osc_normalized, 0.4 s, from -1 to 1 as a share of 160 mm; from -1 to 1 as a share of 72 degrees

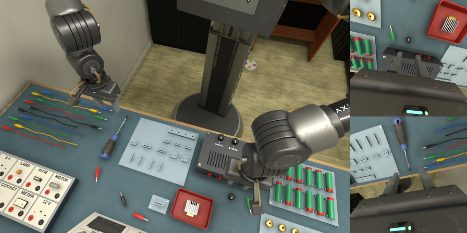R 556 -202 153, 0 0 -100, 19 -98 0, 52. L 561 281 105, -1 -1 -100, 20 -98 0, 34. Base. Camera 777 200 719, -45 -28 -85, -50 86 -2

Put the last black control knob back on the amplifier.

[0.000, 0.000, 0.000, 0.000, 0.000, 0.000, 0.05, 0.087, 0.045, -0.250, 0.000, 0.000, 0.000, 0.38, 0.000, 0.000, 0.000]
